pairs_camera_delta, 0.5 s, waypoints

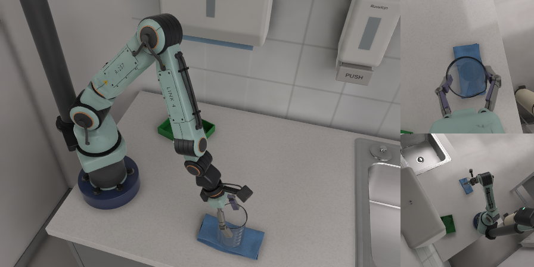R 76 207 865, 40 73 55, -28 67 -69, 68. Camera 839, 1 -72 -70

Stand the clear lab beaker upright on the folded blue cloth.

position x=+0 y=+1 z=+1 grip=+24
